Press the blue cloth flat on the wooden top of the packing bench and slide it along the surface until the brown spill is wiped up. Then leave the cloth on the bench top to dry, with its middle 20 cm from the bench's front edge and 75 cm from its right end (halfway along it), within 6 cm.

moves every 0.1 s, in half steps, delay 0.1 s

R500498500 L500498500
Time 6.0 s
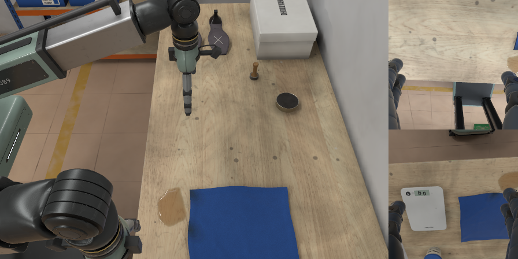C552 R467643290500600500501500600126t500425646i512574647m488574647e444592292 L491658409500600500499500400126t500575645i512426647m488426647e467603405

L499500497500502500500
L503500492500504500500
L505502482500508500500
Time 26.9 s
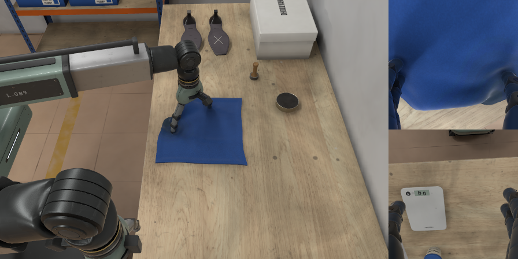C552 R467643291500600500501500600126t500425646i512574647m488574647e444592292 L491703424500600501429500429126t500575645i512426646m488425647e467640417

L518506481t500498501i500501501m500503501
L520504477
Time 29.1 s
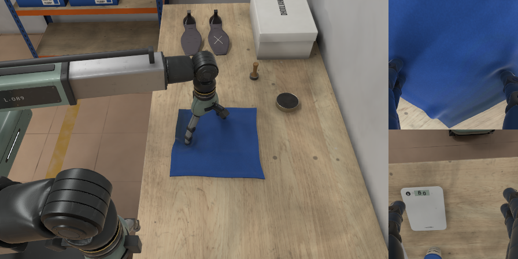C552 R467643291500600500501500600126t500425646i512574647m488574647e444592292 L502703412500600500429500430126t500574646i512426647m488426647e478640407

L498458499i500502500
L496440499t500501500i500500499m500499500
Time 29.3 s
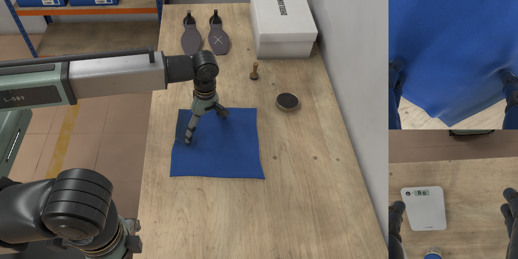C552 R467643291500600500501500600126t500425646i512574647m488574647e444592292 L502701412500600500429500430126t500573646i512427647m488427647e478638407

L493428500t500502499i500498499m500499499
L489418502
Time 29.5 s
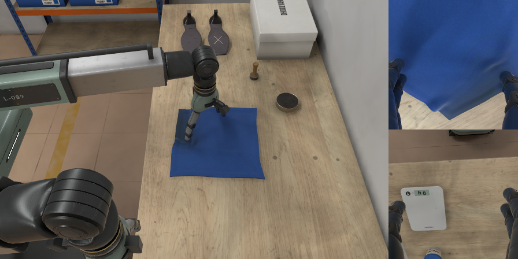C552 R467643291500600500501500600126t500425646i512574647m488574647e444592292 L502697412500600500429500430126t500573646i512428647m488427647e477636407

L485414505
L482412505
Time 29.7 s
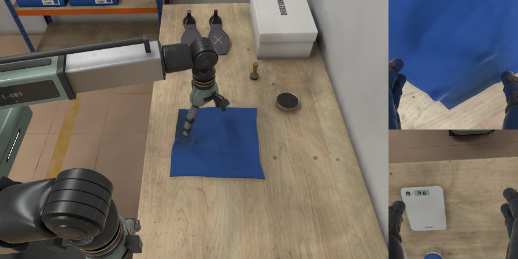C552 R467643291500600500501500600126t500425646i512574647m488574647e444592292 L501691412500600500429500429126t500574646i512426646m488427647e477630407

L478412507
L474416507
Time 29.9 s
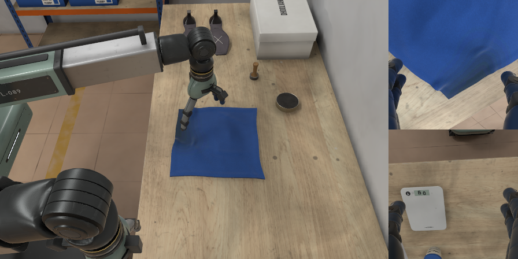C552 R467643291500600500501500600126t500425646i512574647m488574647e444592292 L500682413500600500429500429126t500575645i512426646m488426647e475621408

L471422507
L470430506
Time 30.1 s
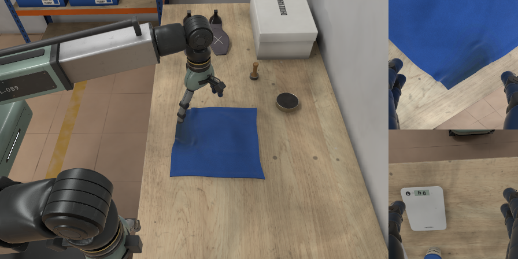C552 R467643291500600500501500600126t500425646i512574647m488574647e444592292 L498676413500600500429500429126t500575645i512426646m488426646e474618408

L468438508
L471448507
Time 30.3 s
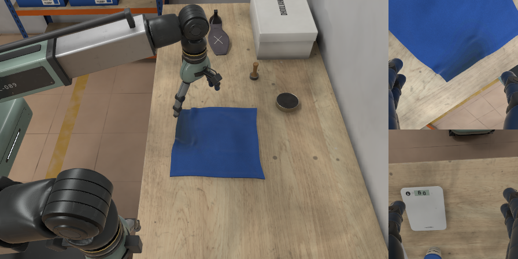C552 R467643291500600500501500600126t500425646i512574647m488574647e444592292 L496670414500600500429500429126t500575645i512426646m488426646e471613409

L474456507
L480470506
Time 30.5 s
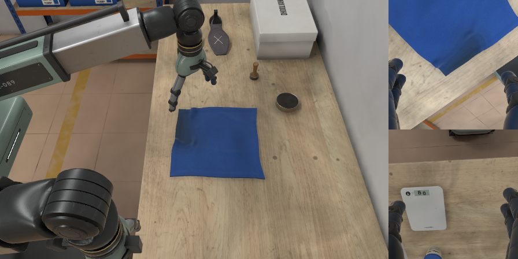C552 R467643291500600500501500600126t500425646i512574647m488574647e444592292 L493666414500600500429500429126t500575645i512426646m488426646e469609409

L485478505
hold
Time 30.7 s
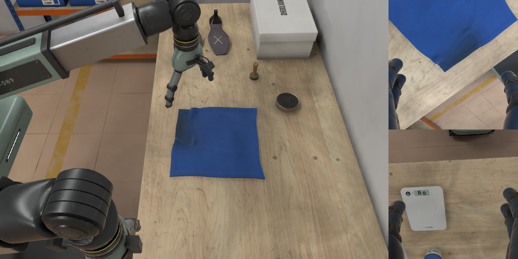C552 R467643291500600500501500600126t500425646i512574647m488574647e444592292 L491663415500600500429500429126t500575645i512426646m488426646e467607410

hold
hold
